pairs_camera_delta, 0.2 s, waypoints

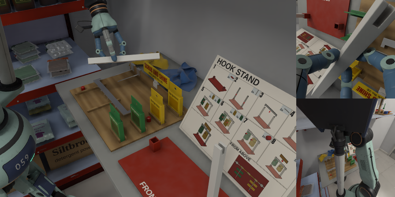R -115 -138 898, 31 95 2, -7 0 100, 25, tips 0 -18 147, 17 12 147, -19 13 148. Base. Camera 672, -4 -82 -58

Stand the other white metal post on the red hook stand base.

position x=+9 y=-1 z=-18 rotation rx=-5.6 ry=-7.1 rz=-0.9 grip=-15 thumb thumb_x=+0 thumb_y=+18 thumb_z=-9 index index_x=-5 index_y=-12 index_z=-4 middle middle_x=+6 middle_y=-13 middle_z=-5 | base forward=+0 left=+0 turn_left=+0.0
